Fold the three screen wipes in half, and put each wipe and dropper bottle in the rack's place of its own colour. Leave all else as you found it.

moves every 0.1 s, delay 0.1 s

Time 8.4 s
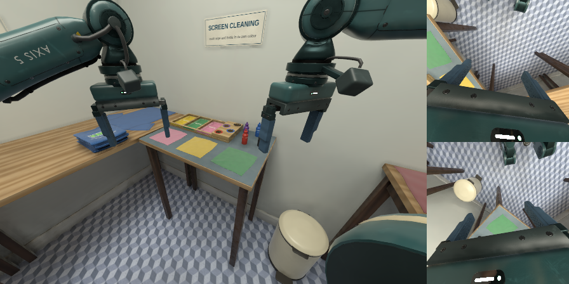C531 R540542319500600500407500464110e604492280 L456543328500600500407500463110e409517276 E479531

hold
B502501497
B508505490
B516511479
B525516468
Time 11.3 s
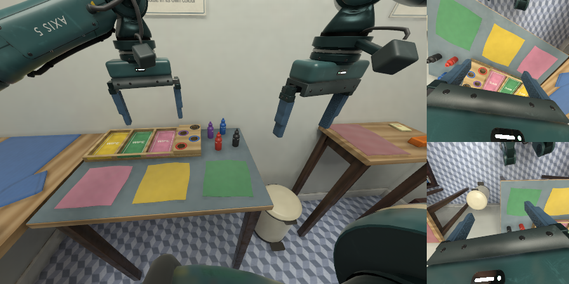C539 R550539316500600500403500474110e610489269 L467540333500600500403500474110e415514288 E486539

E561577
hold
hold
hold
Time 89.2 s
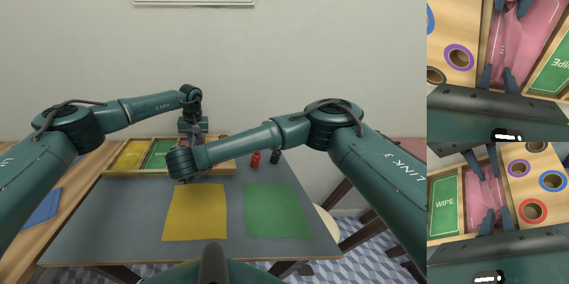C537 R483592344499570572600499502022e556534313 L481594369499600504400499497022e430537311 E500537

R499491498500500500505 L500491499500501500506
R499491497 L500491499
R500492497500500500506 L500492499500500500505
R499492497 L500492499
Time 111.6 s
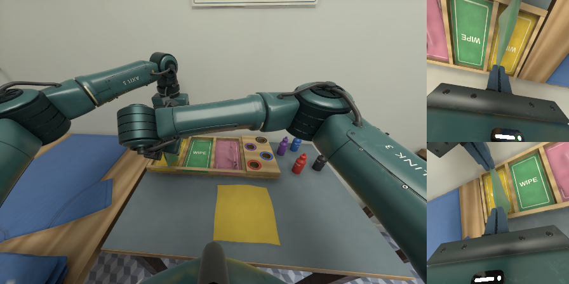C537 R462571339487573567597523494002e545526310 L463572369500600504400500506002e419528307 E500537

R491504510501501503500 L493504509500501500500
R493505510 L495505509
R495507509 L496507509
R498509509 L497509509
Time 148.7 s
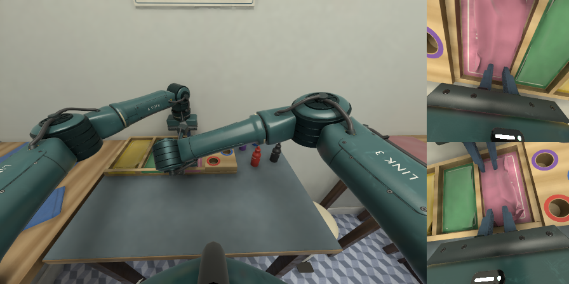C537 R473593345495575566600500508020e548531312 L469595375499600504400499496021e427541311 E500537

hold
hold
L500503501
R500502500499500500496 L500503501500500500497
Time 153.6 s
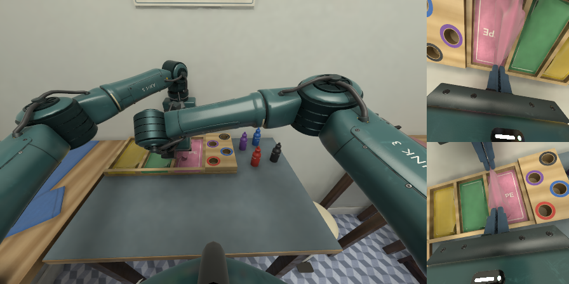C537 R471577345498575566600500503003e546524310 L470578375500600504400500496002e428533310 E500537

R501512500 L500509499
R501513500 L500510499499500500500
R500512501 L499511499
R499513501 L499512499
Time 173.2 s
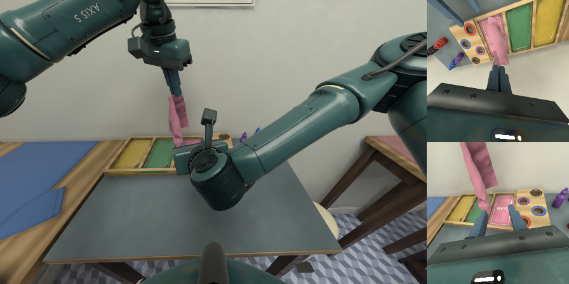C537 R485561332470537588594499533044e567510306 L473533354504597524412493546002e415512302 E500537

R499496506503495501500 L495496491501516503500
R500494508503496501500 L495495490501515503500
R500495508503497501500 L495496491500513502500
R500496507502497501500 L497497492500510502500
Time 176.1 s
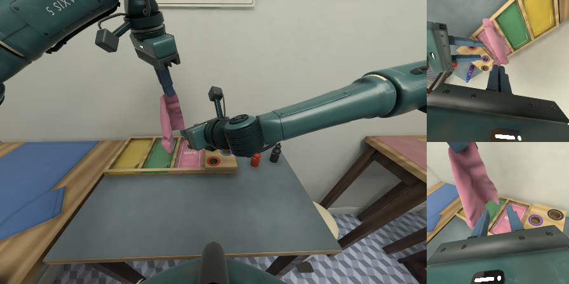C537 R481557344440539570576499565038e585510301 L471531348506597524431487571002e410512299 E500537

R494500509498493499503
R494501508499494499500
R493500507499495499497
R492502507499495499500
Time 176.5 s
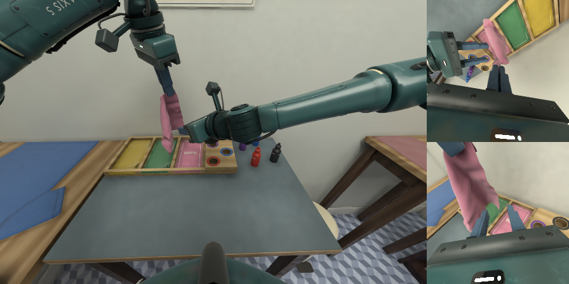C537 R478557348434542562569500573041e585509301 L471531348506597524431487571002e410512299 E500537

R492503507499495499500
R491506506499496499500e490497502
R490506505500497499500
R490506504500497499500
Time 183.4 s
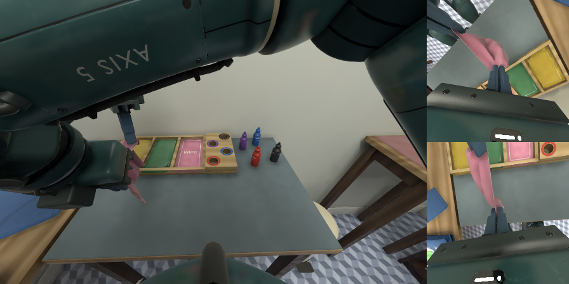C537 R457557293494590542599499516002e530491288 L451552321500598480434515574002e392519289 E500537

R497499495 L499504500500500500500
R498499497499500500500
hold
hold
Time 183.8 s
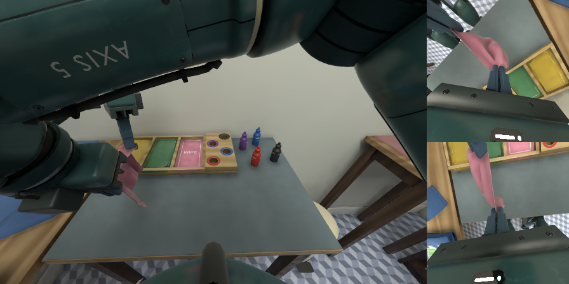C537 R455557290496592538599499513002e529491288 L450554319500597477435517574002e391520288 E500537

hold
hold
hold
hold
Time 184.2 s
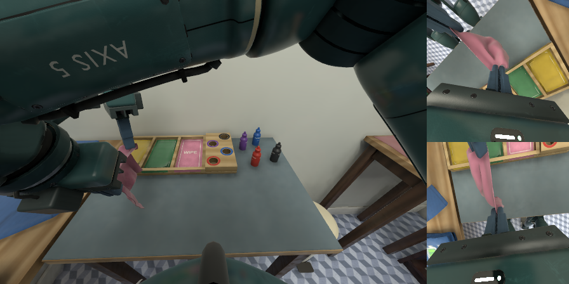C537 R455557290496592538599499513002e529491288 L450554319500597477435517574002e391520288 E500537

hold
hold
hold
hold
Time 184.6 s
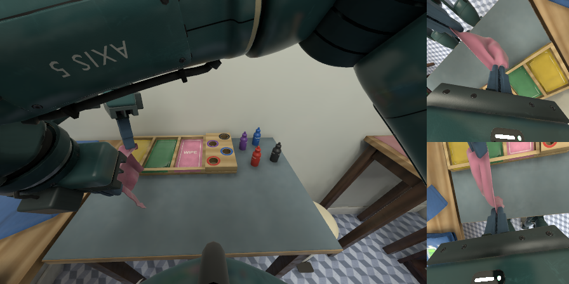C537 R455557290496592538599499513002e529491288 L450554319500597477435517574002e391520288 E500537

hold
hold
hold
hold
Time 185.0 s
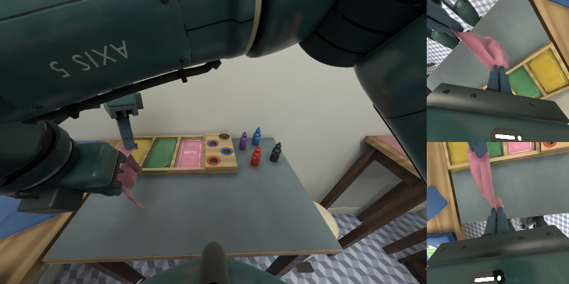C537 R455557290496592538599499513002e529491288 L450554319500597477435517574002e391520288 E500537

hold
hold
hold
R500501498 L500503502
R500504498499500501500 L500506502
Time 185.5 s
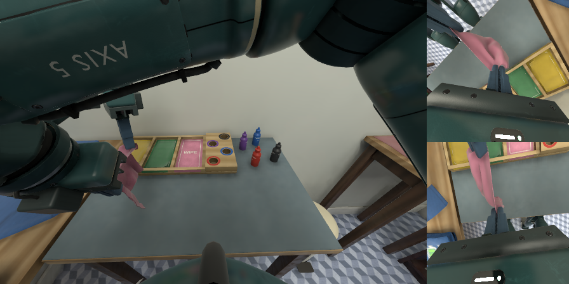C537 R455557290496592538599499513002e529491288 L450554319500597477435517574002e391520288 E500537

R500508499 L499510502
R499510499 L499512502
R499511499 L499513502
R500512499 L500512502502500500500
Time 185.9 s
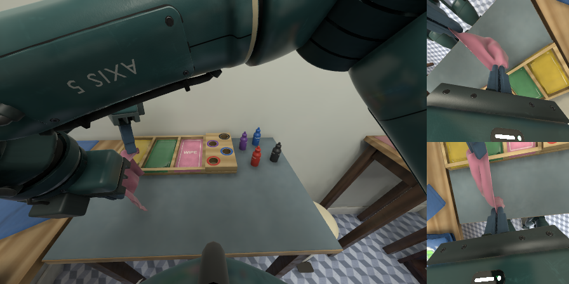C537 R455561290496593537599499513002e529492289 L450558318500597477435517574002e390522288 E500537

R503511500 L503511502
R505509500 L507510502
R509507500 L511509503
R513506501 L514508503
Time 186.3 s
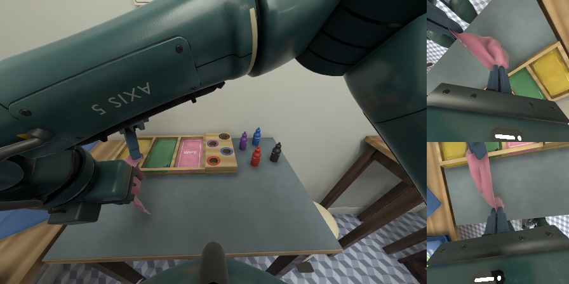C537 R457565291496593537599500513002e529494290 L451563318500598478435516574002e390524288 E500537

R515506501 L516507503501501500500
R516506501 L517506502e510497508
R515506500e513496503 L516506503501501500500
R513506500 L515507503
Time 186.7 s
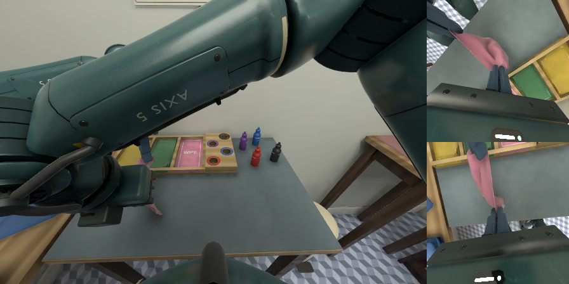C537 R463568291495593537599500513002e534493292 L458565319500598478436516575002e394524292 E500537

R512507500500500501500 L514508503501501499500
R513508500 L513508503
R512508500 L512508503501501500500
R512508500 L513508503
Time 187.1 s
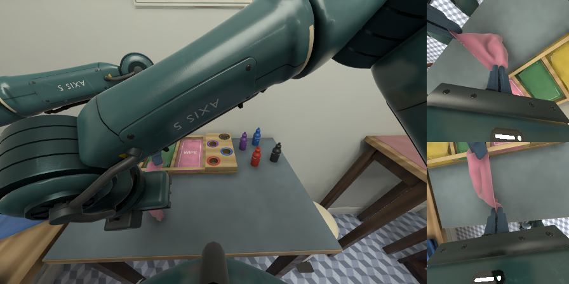C537 R469571292495593537599500513002e538492293 L464569319500598479437516576002e397524295 E500537

R512508500 L513509504501501499500
R512507500 L512509504501501499500
R511507500 L511508504
R510507500 L510507503501501500500
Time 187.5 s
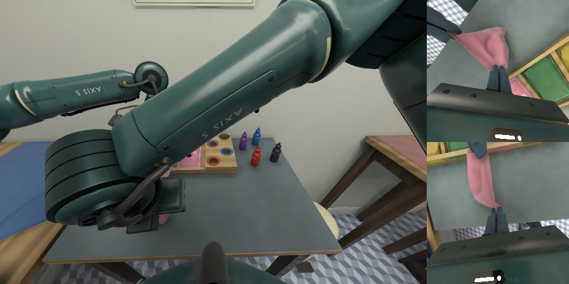C537 R474575292495593537599500513002e541493294 L469572320500598478439517577002e401526298 E500537

R507505500 L508506503
R505503500 L505505503
hold
hold
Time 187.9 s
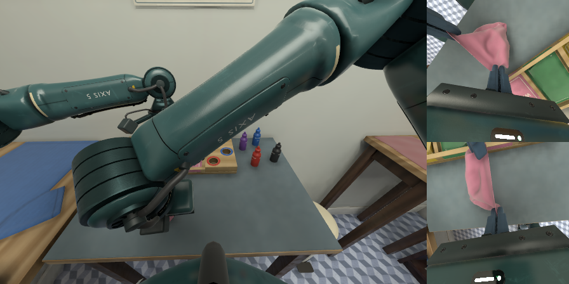C537 R477577292495593537599500513002e544493295 L472574320500598478439517578002e403527300 E500537

hold
hold
hold
R501498499 L502500503
R503497500499499500500 L505499503501501500500
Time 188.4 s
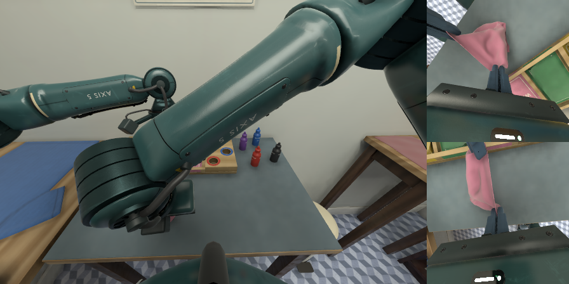C537 R477577292495593537599500513002e544493295 L472574320500598478439517578002e404527300 E500537

R507496502 L508498503
R509495503498500500500 L511498504501501499500
R511495504 L513497504501502499500
R513496505 L515498504
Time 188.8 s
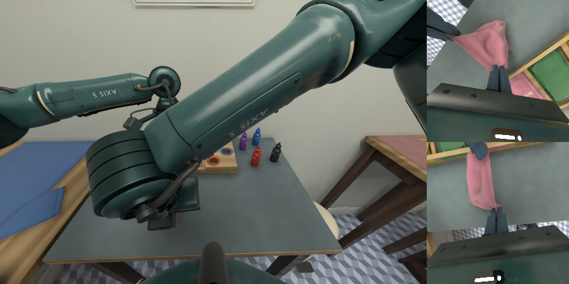C537 R480576293495593536599500513002e548493296 L475574321500598479441517579002e406526301 E500537

R514498505 L516498505501502500500
R514498505499500500500 L516499505
R514499506 L515500506500501499500e513497505
R514500506 L514501506500501499500
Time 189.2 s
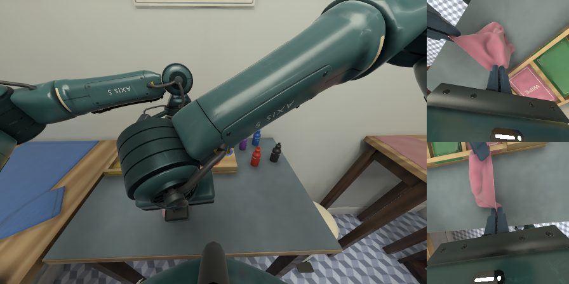C537 R486574295495594535599500513002e554493297 L481573323499598479443517580002e412526304 E500537

R513500505 L513501506
R512500504 L511502505501501500500
R509501503 L508502504
R506501502 L506502503500501500500
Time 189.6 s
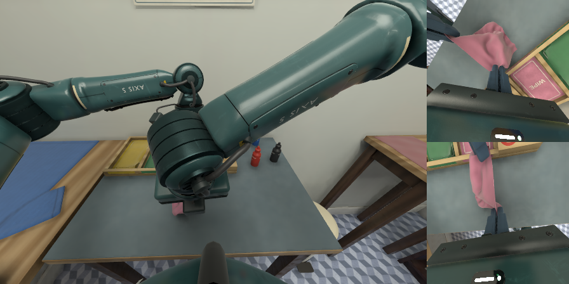C537 R491574298495594534599500513002e561493297 L487573325500598479444517581002e417525306 E500537

L503501502
hold
L500500501
hold
R500499500
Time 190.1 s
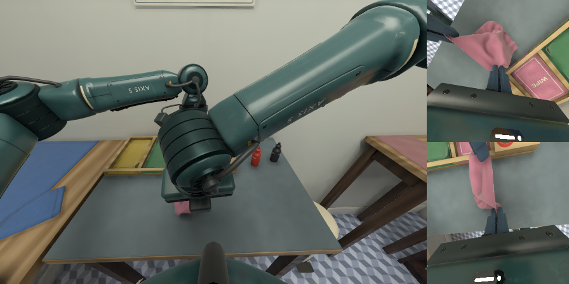C537 R493575298495594534599500513002e563494297 L488574326500598479445517581002e419525307 E500537

R501497500 L500499500
R502494501 L501497500
R503491501499499500500 L502495500
R505488502 L503493500500501499500
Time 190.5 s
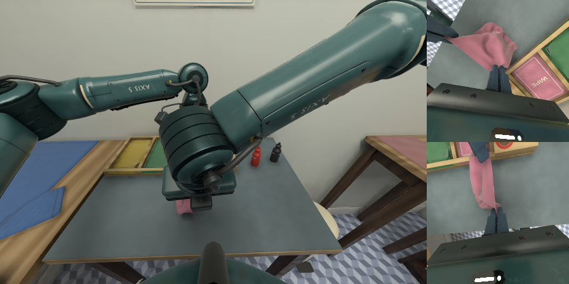C537 R493574298495594534599500513002e564493297 L488573326500598479445517581002e419525307 E500537

R507487502 L505492500
R508488502e512494494 L506493500
R509491502500499500500 L508495500500501500500
R510494501 L509497500
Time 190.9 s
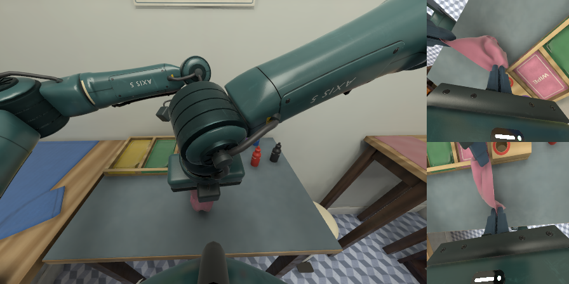C537 R496568299495594534599500514002e569492295 L491570326500598479445518582002e421524307 E500537

R511498500 L510499501500501500500
R513499499 L512499501500501500500
R515500499 L514500500
R516500499 L515500500500501499500
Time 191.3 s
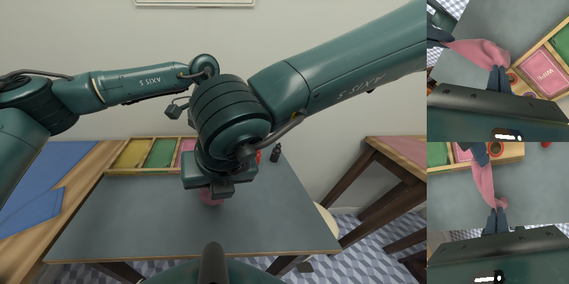C537 R501567299495594533599500515002e574492294 L496569326500598479447518583002e425524308 E500537

R515501499 L514501499
R514502498 L513501499500501500500
R513504498 L513503499500501500500
R513506498499501499500 L512505499500502500500
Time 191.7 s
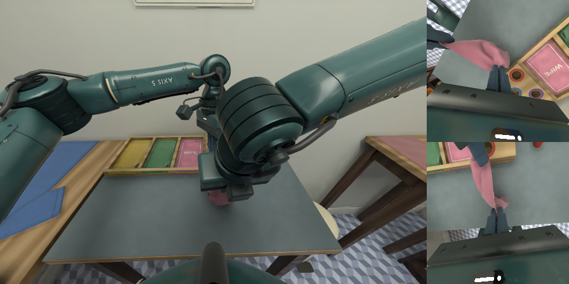C537 R508568299494594533599500515002e581493292 L501570325500598478448519583002e431524309 E500537

R511507498 L511506499
R509507498500502500500 L509506498
R507505498 L507505499
R505504499 L505503500
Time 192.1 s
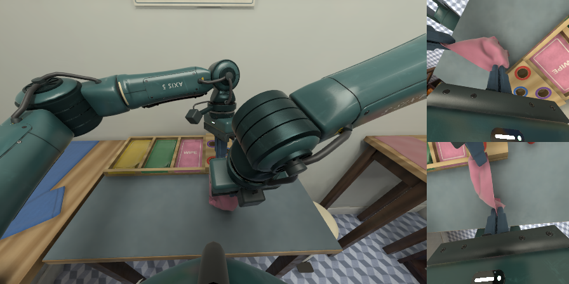C537 R512571298496594533599500513002e585495292 L506572325500598478449519584002e435525310 E500537

L503502500
R501501500
hold
hold
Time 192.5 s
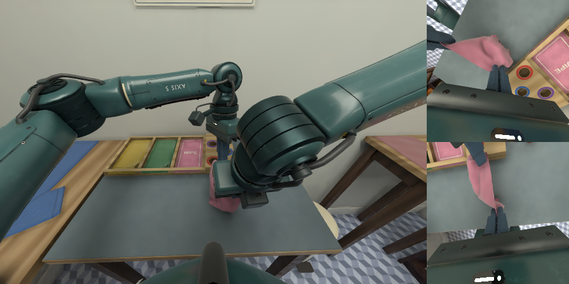C537 R513572298496594533599500513002e586495292 L507573325500598478449519584002e436525311 E500537

hold
hold
hold
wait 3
Re501508506
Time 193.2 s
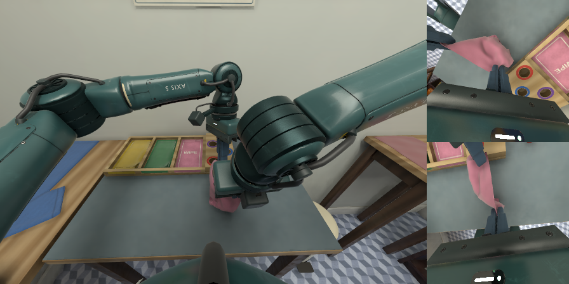C537 R513572298496594533599500513002e586495292 L507573325500598478449519584002e436525311 E500537

Re503521514
Re504529518
Re503531517
Re501532516
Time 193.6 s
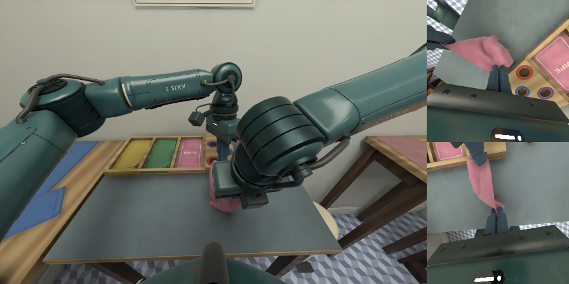C537 R513572298496594533599500513002e587503296 L507573325500598478449519584002e436525310 E500537

Re499533515
Re498533514
Re496529512 L500499500
R499498499 L499497500501500500500
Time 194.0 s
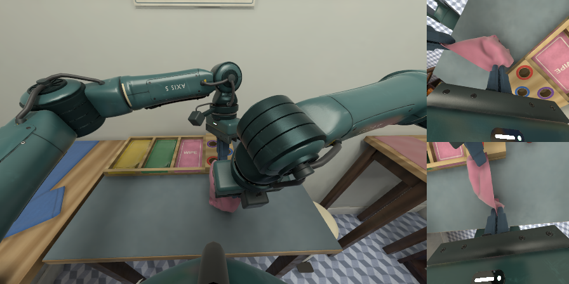C537 R513572298496594533599500513002e587517303 L507573325500598478449519584002e436525311 E500537

R498495498e497496500 L498494500
R496492497501500500500 L497490499
R494491497 L496488498501499500500
R492489496501500500500 L494486497501498500500
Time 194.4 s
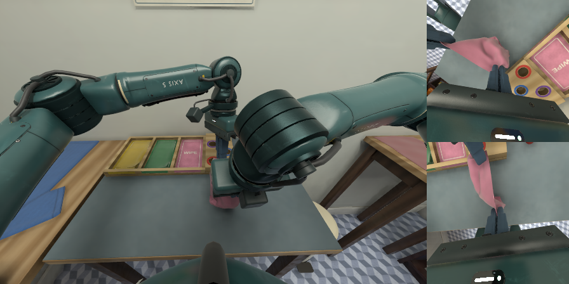C537 R512570298496594534599500513002e586518304 L506570324500598479449518584002e435524310 E500537

R491489496 L493485496501498500500e492489496
R490490495501500500500 L492487496501498500500
R490491495 L491489497500497501500
R488492496501500500500 L490489496500497501500
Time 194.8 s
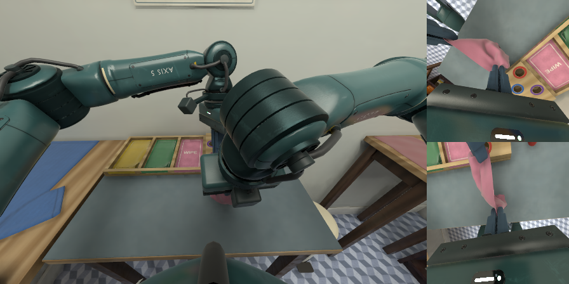C537 R508565296496594535599500513002e581514305 L503564323501598481446517583002e432520309 E500537

R486493495 L489489495500496501500
R485495495501500500500 L488491494500496501500
R484496495502500501500 L486493495500496501500
R483498496 L486496496500497501500
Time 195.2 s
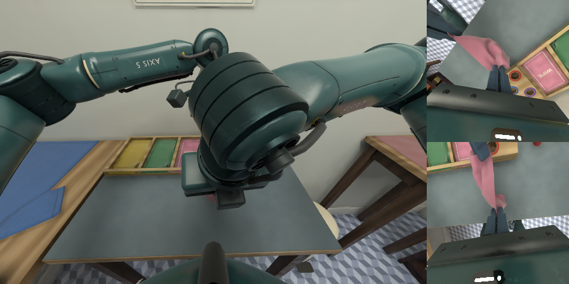C537 R502562294496593536599499513002e574511305 L498560321500598481442516580002e428518307 E500537

R483500497 L486499496500497500500
R484503498 L486503497500497500500
R485505498501499500500 L485505497500497501500
R485506497 L485506498
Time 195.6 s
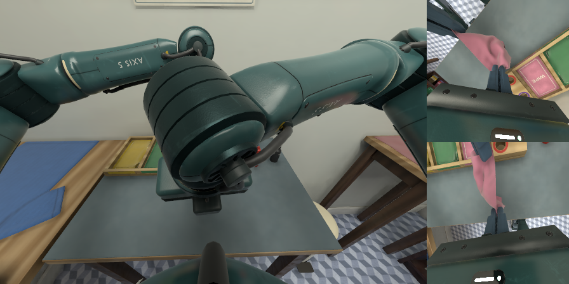C537 R495563292495593537599500513002e566509306 L492560319501598481438515577002e421518306 E500537

R484507498 L485506498499498501500
R484507498500499500500 L486507499e486501495
R486507498 L486508499500498500500
R486507498501499501500 L486508499
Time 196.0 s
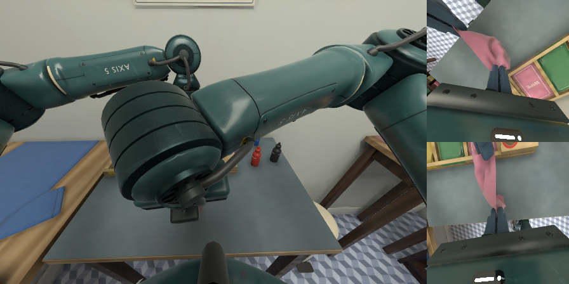C537 R489565291495592538599500515002e558510306 L486562318500598480436515575002e416519304 E500537

R486509499 L486508499500499500500
R486510499501499500500 L487509499500499501500
R487510499501499500500 L487509499
R488510499 L487509500500499500500
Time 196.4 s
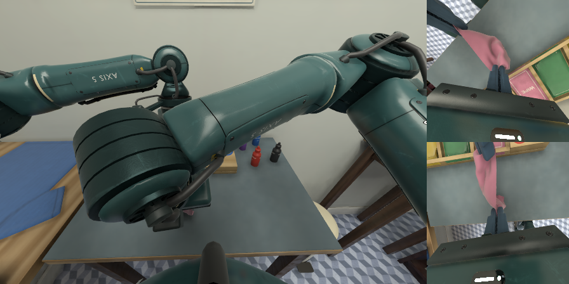C537 R483569291494592539599500516002e552511307 L480566318500598481434515574002e410521302 E500537

R487511500 L487510501500498500500
R487511500501499500500 L488511500
R487511500501498500500 L488511500
R488511500 L488510500500499500500
